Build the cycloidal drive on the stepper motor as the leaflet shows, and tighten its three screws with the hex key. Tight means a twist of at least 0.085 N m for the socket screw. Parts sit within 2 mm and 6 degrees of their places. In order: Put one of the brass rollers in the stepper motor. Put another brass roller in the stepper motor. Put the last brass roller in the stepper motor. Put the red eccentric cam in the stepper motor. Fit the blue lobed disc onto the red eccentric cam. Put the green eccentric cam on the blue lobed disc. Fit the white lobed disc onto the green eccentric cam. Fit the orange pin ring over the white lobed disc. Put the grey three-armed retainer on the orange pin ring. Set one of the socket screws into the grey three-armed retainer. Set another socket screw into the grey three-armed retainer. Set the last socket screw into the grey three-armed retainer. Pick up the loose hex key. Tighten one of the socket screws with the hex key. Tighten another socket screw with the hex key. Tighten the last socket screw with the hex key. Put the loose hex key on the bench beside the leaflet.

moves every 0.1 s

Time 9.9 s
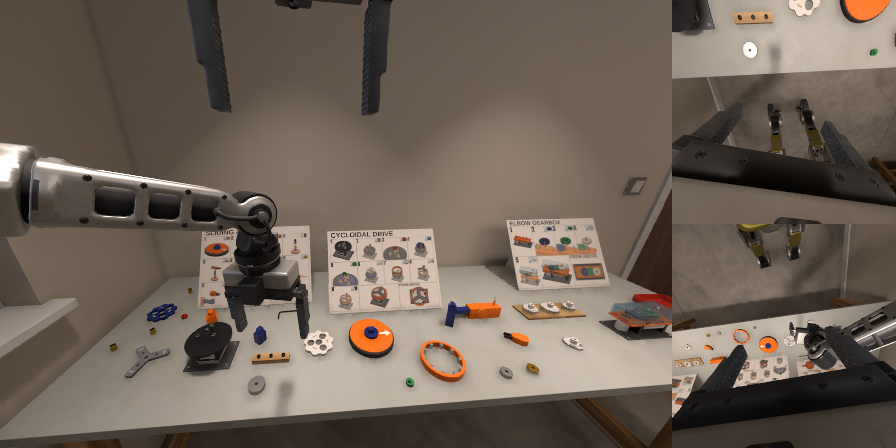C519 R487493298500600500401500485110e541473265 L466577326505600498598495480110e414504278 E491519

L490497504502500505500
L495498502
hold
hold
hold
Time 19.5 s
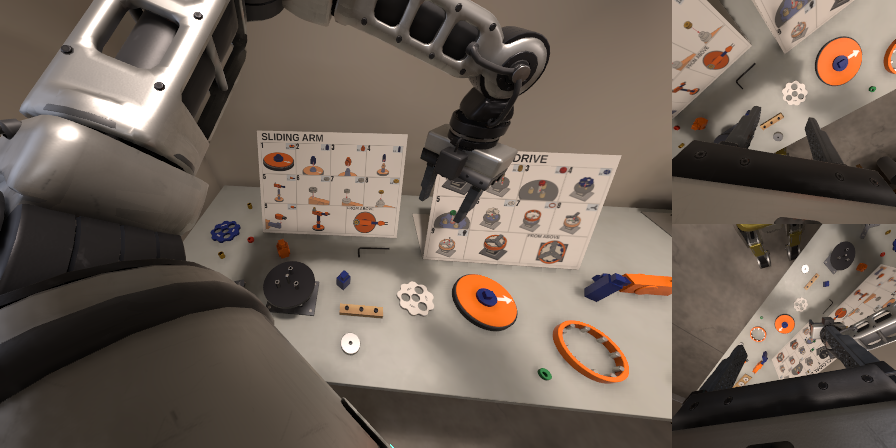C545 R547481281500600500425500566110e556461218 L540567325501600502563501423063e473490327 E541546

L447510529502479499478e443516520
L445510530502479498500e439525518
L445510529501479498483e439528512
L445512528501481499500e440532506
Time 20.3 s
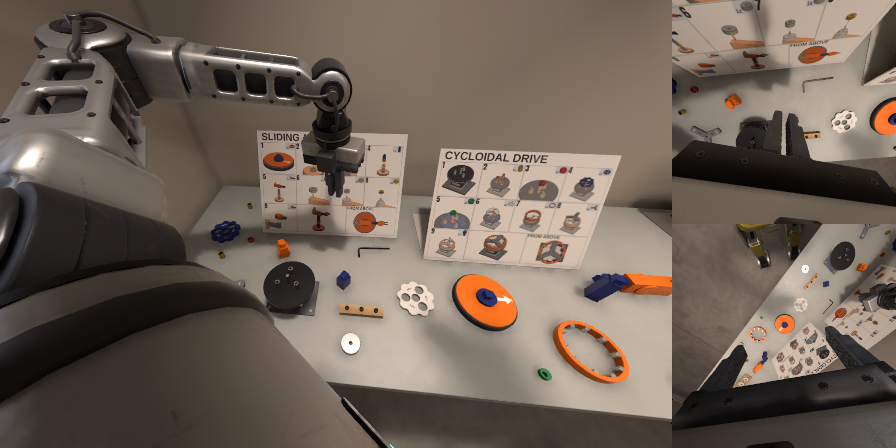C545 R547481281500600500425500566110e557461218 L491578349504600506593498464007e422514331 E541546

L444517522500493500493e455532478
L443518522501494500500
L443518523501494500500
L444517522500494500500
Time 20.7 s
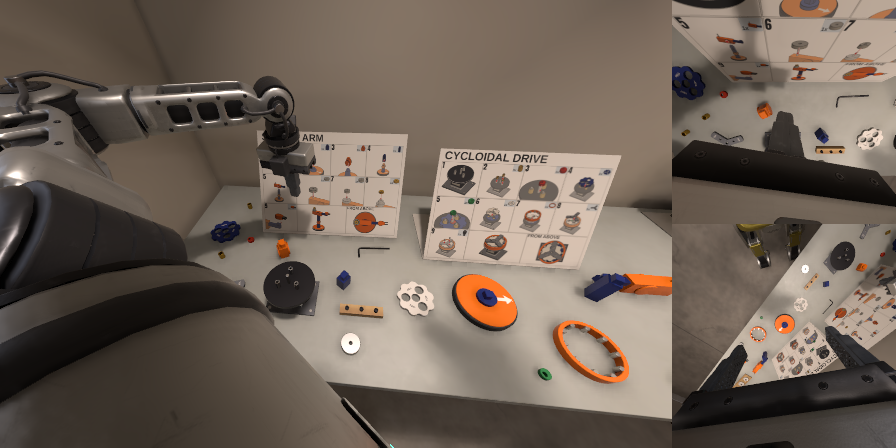C545 R547481281500600500425500566110e557461218 L466586359504600507596498473000e403527320 E541546

L444517522500494500500
L444518522501494499500
L444518522501493499500e484515478
L444517522501493500500e489514483
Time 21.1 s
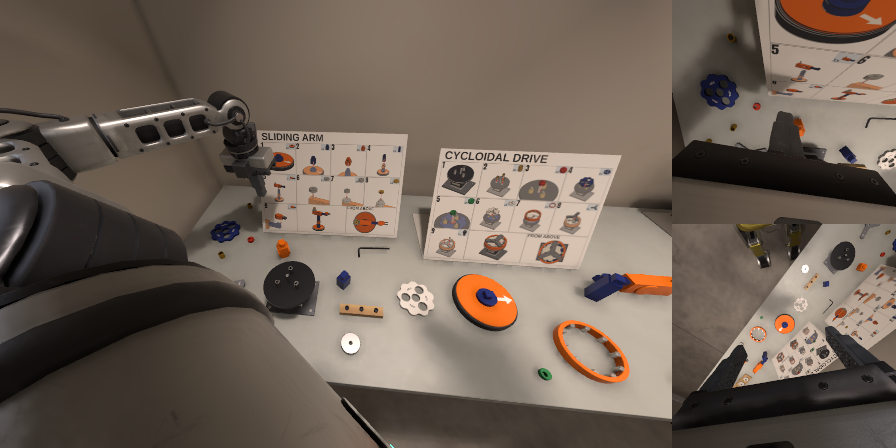C545 R547481281500600500425500566110e556461218 L442594369505600508598496482000e394534309 E541546

L445518523501494500500e493510488
L447520525e498503497
L452523529500502500513
L468527537499513502500
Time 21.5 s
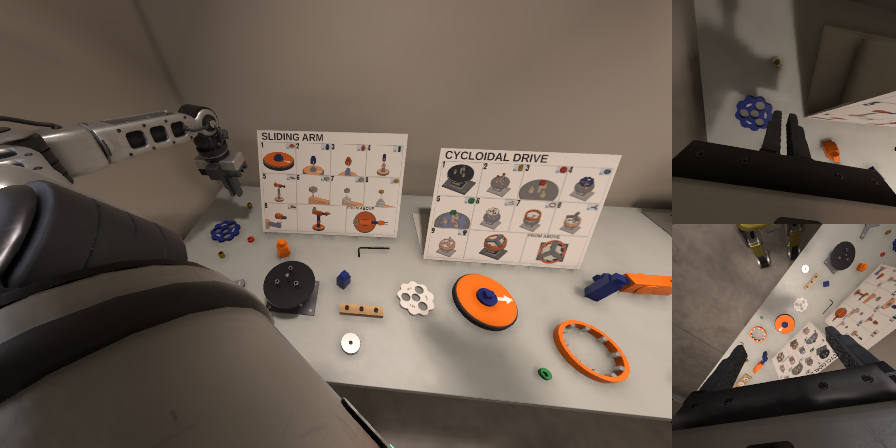C545 R547481281500600500425500566110e556461218 L420603381506600507598496483013e393535308 E541546

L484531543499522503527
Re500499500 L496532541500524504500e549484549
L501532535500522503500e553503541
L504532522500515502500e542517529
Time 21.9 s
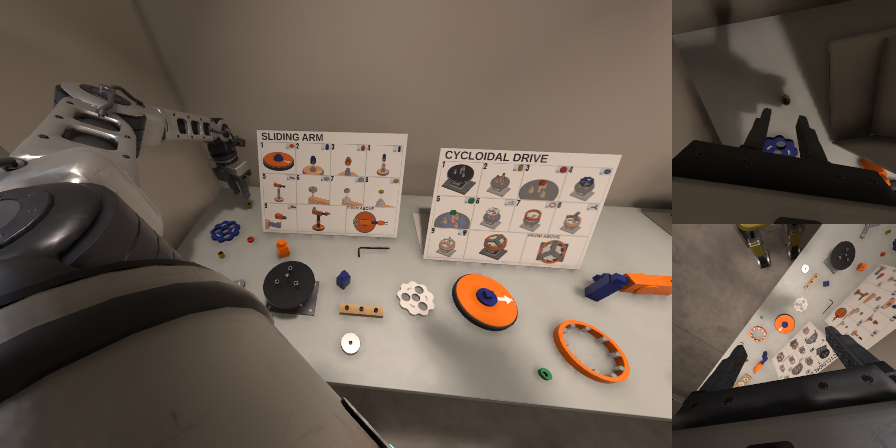C545 R547481281500600500425500566110e556461218 L416615395503600504589499455036e412530327 E541546

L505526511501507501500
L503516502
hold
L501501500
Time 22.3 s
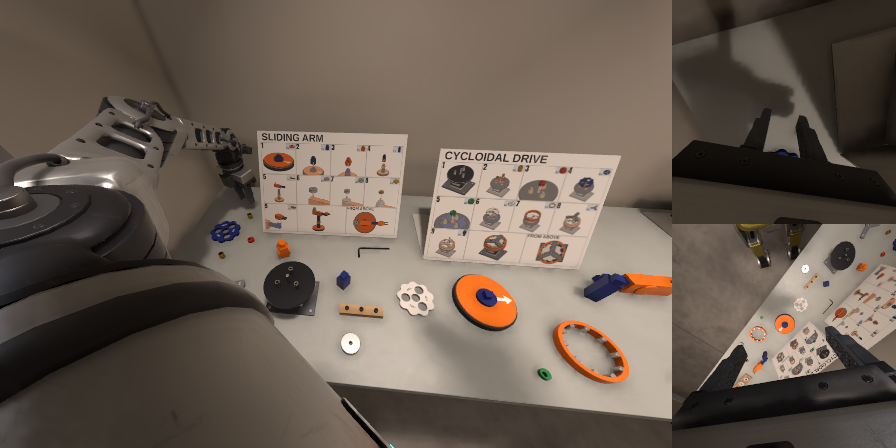C545 R547481281500600500425500566110e556461218 L418623398502600505586500449036e418535331 E541546

hold
hold
L497500498500506500500
L492500495500516500500
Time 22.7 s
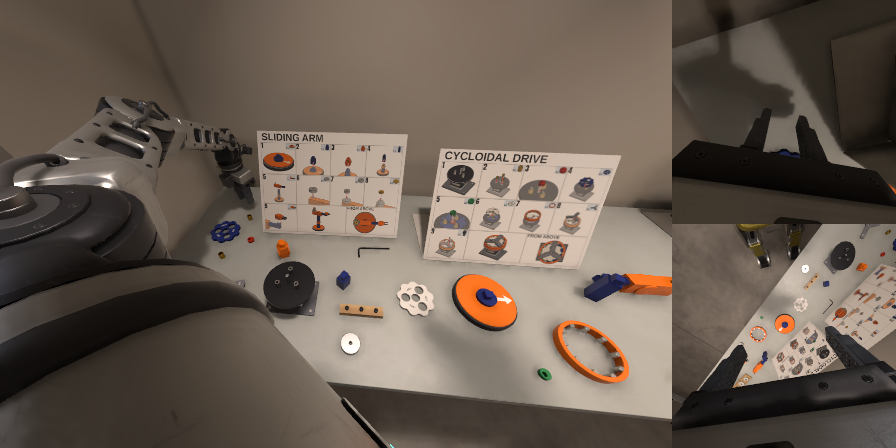C545 R547481281500600500425500566110e556461218 L417623397503600505582500443036e418535330 E541546

L485501490499529501500
L480501486499541501500
L476500484499548501500
L475499483499551500500
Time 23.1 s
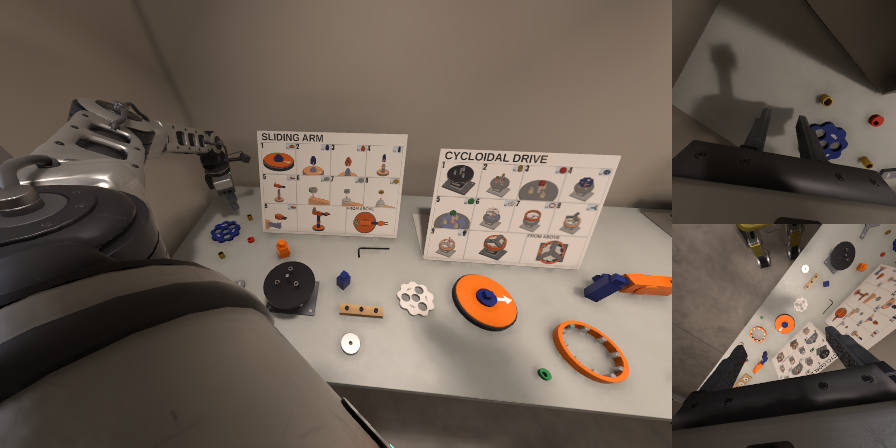C545 R547481281500600500425500566110e556461218 L408623391503600502533500406036e412535327 E541546

L478500483499551500500
L481500484500551499500
L496500486499550499500
L516500489499546499500
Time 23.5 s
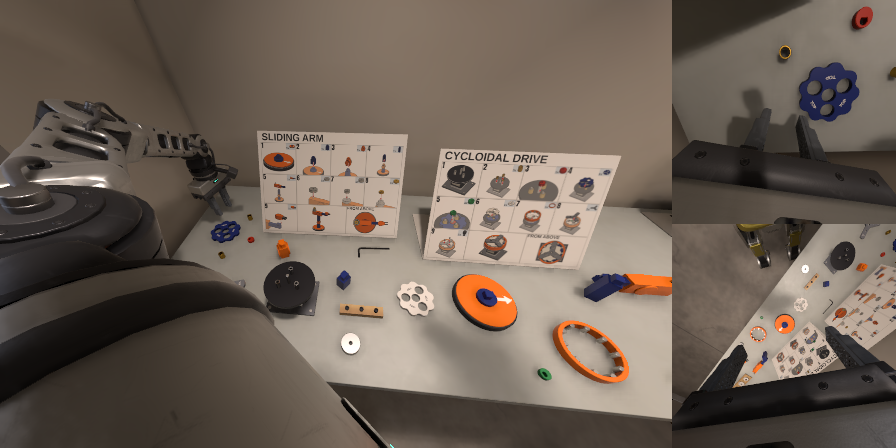C545 R547481281500600500425500566110e556461218 L402623385504600498468500405036e407534323 E541546

L534500494500537499500
L543500498500525499500
L539500500500515500500
L528500501500509500500
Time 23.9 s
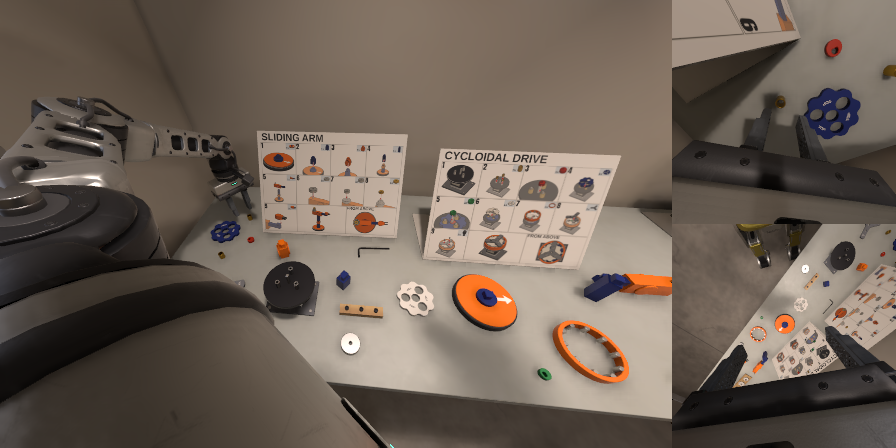C545 R547481281500600500425500566110e556461218 L419623383503600497431500428036e407533323 E541546

L515500500499505499500
L506500500
L501500500500500500500
hold
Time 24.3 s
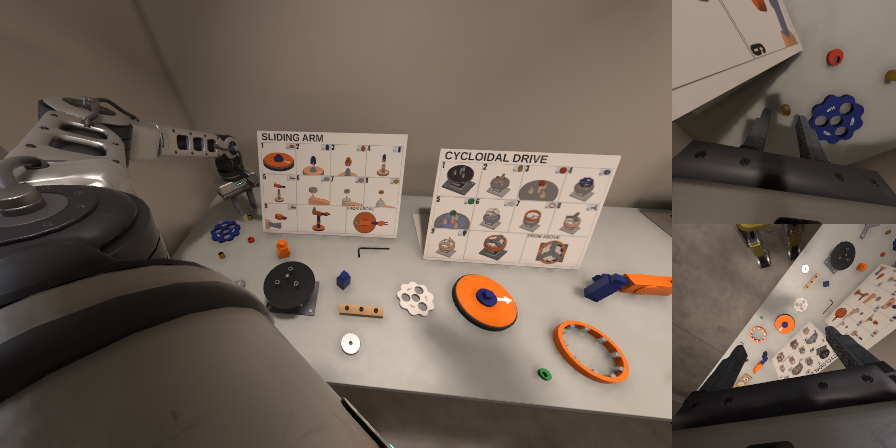C545 R547481281500600500425500566110e556461218 L422623383504600496429500430036e408533324 E541546

hold
L500505498
L500509497
L500511498
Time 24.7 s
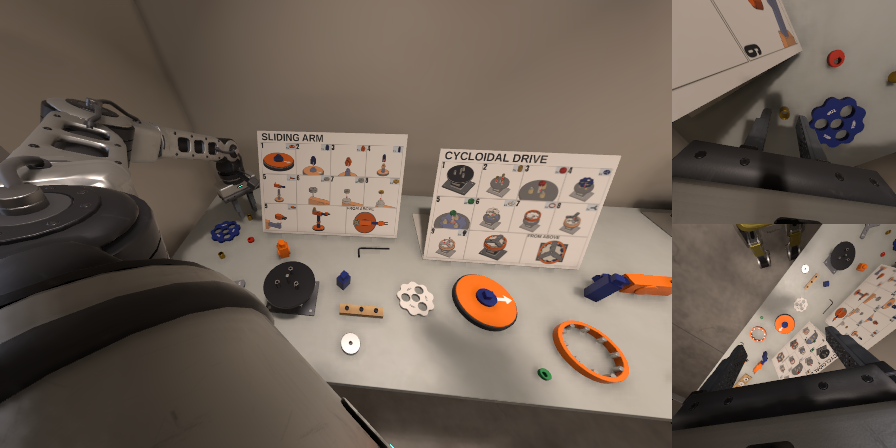C545 R547481281500600500425500566110e556461218 L422625383504600496429500430036e408533324 E541546

L500511499
L500510499
L500509500
L500506500
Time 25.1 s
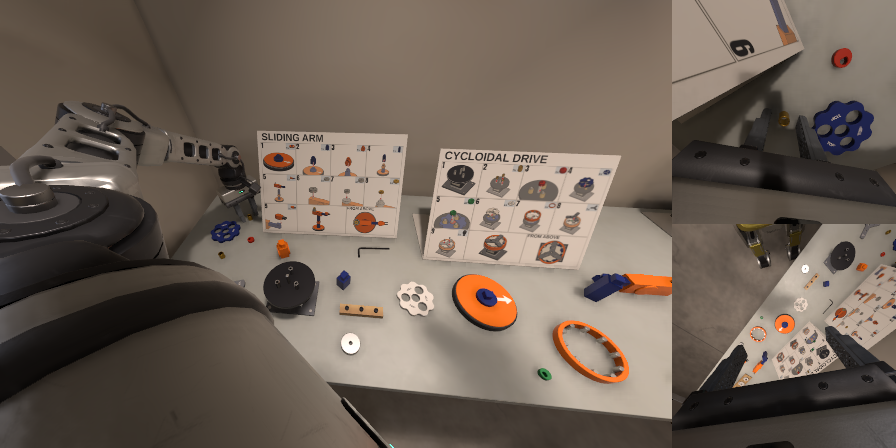C545 R547481281500600500425500566110e556461218 L422630383504600496429500430036e410535325 E541546

hold
hold
L500499500500500500464
hold
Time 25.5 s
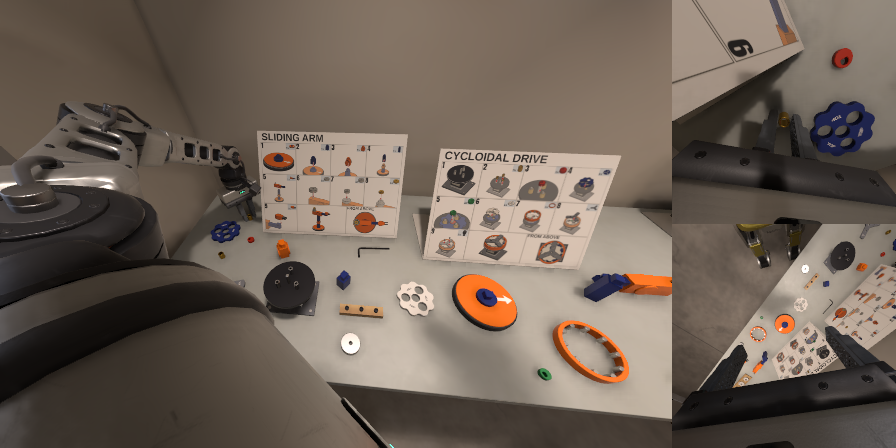C545 R547481281500600500425500566110e556461218 L422630382504600496429500430019e410535325 E541546

hold
hold
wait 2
L499493500
L498484498
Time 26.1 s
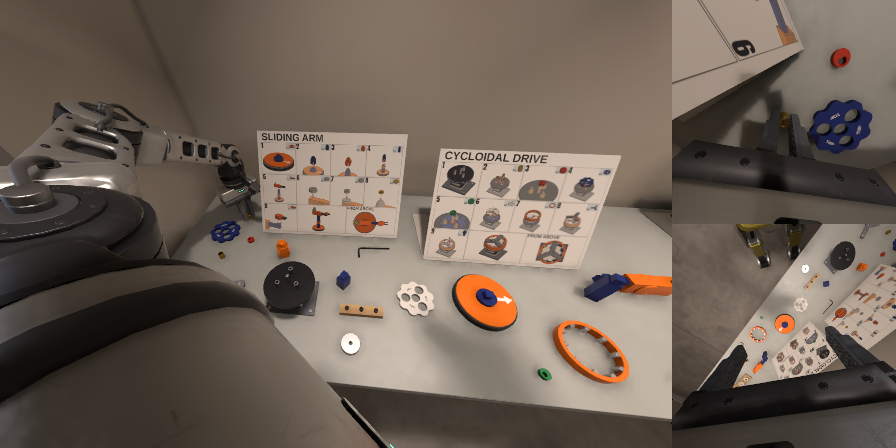C545 R547481281500600500425500566110e556461218 L422628382504600496429500430014e409535325 E541546

L493475488
L491470477
L505469469
L524470465e475496471
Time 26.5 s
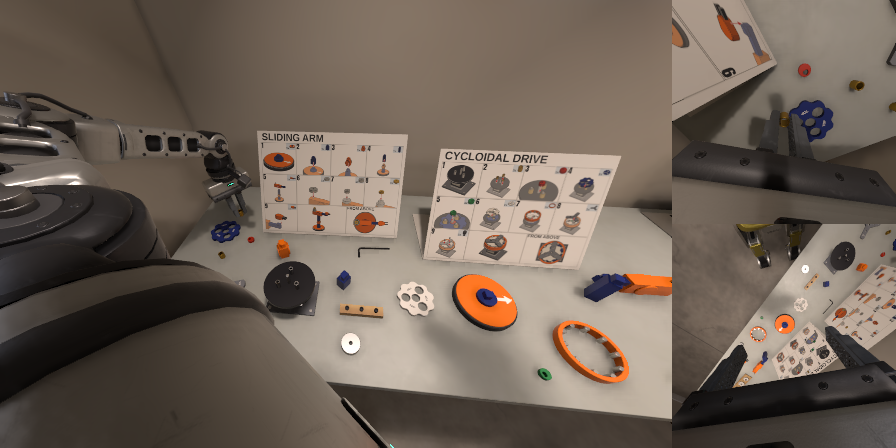C545 R547481281500600500425500566110e557461218 L423615372504600497429501430014e398529315 E541546

Re500501500 L539474466e484501479
L547479468
L551483470
L553486471
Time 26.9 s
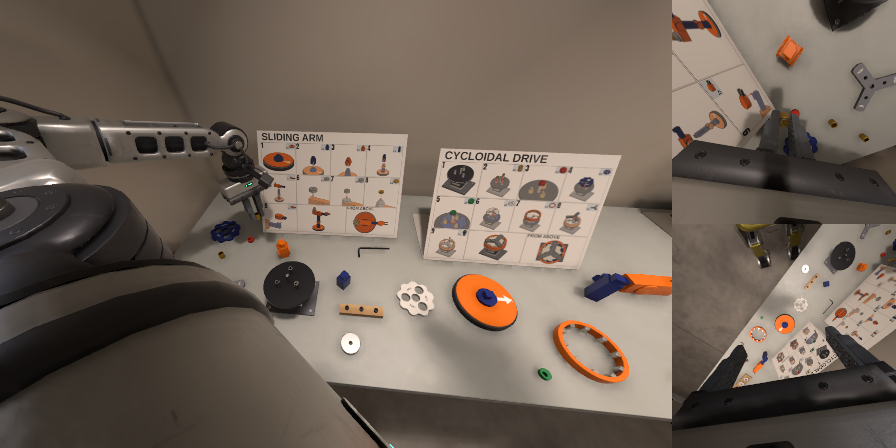C545 R547481281500600500425500566110e556461218 L443606358504600497429500430014e393529309 E541546

L556487475
L557489479
L557491480
L557491480
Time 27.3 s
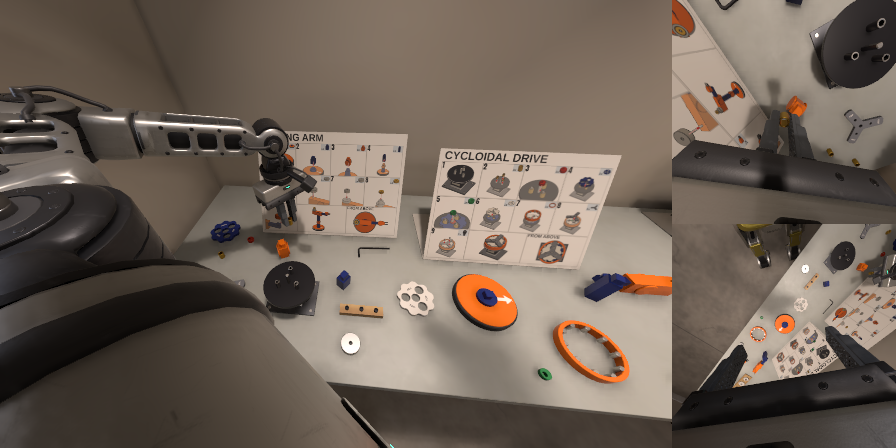C545 R547481281500600500425500566110e556461218 L467601348504600496429500430014e401529318 E541546

L558491481
L558491481e539497531
L558491481e544495530
L558491481e548496526
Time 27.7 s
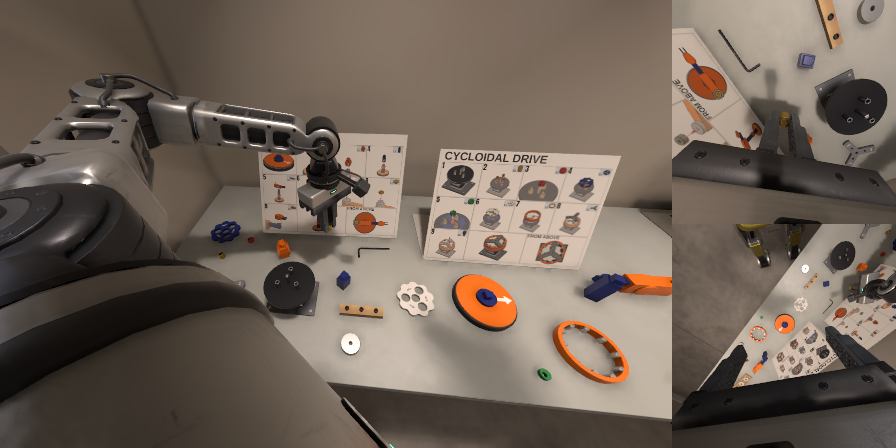C545 R547481281500600500425500566110e556461218 L493597340503600496429500430014e418529331 E541546

L557491481e551497522
L557490481
L557491481
L557491481
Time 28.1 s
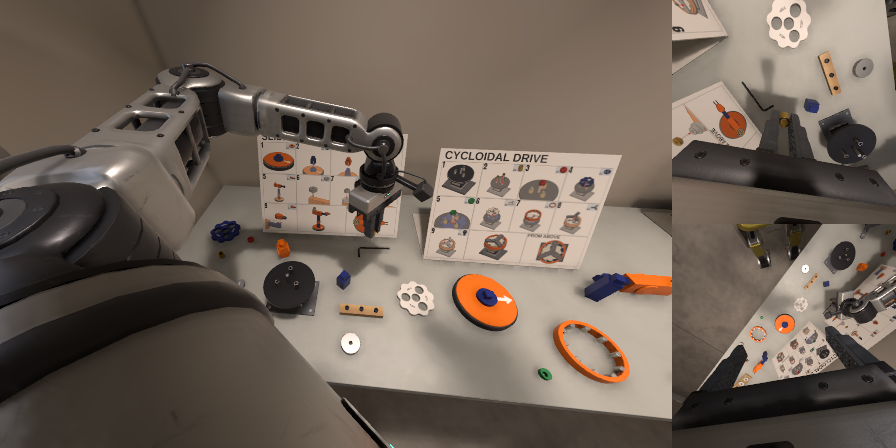C545 R547481281500600500425500566110e556461218 L518593332503600496429500430014e442527339 E541546

L553492482
L546493484
L533495489
L521496493
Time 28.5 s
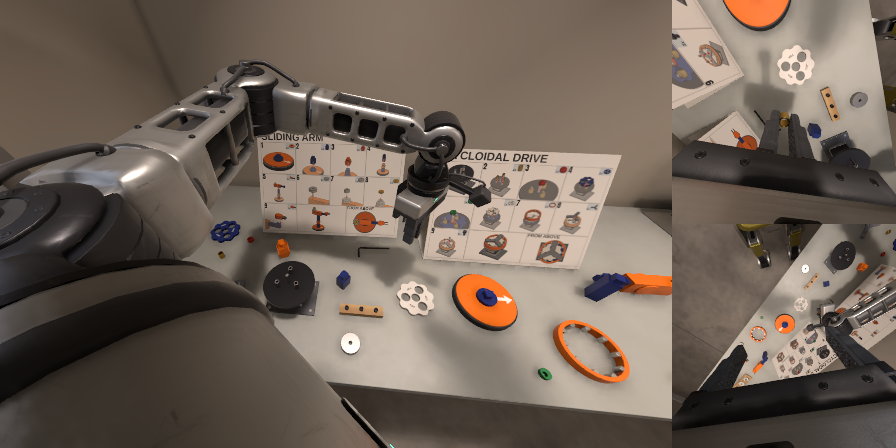C545 R547481281500600500425500566110e556461218 L536590326504600496429500430014e462527340 E541546

L511498497
hold
L500500500
hold
B500500501
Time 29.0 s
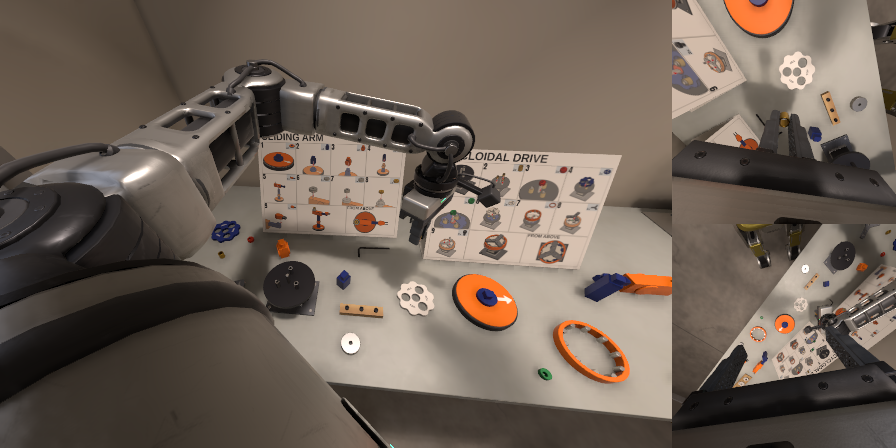C545 R547481281500600500425500566110e556461218 L538590325504600496429500430014e465527339 E541546

B500500507
B500500518
B500500530
R499500501 L499500501 B500500542
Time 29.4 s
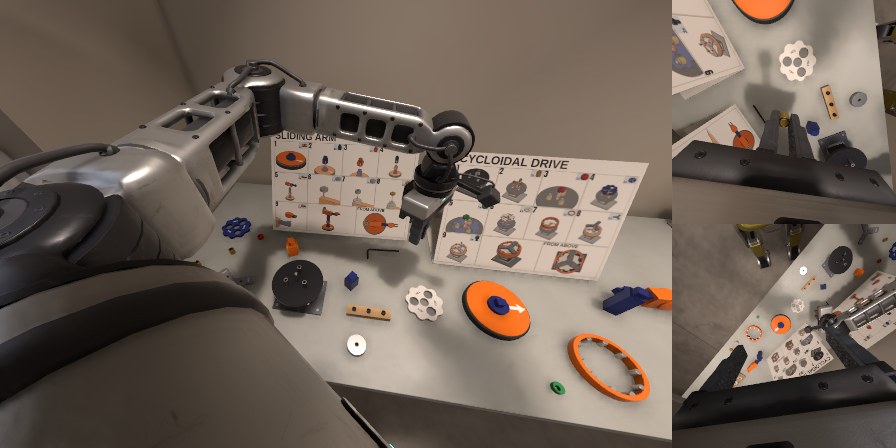C545 R547481281500600500425500566110e556461217 L537590325504600496429500430014e466527340 E541546

L499500501500499500500 B500500553
L499500500 B500500562
R499500500 L499500500 B500500568
R499500500 L499500500 B500500573
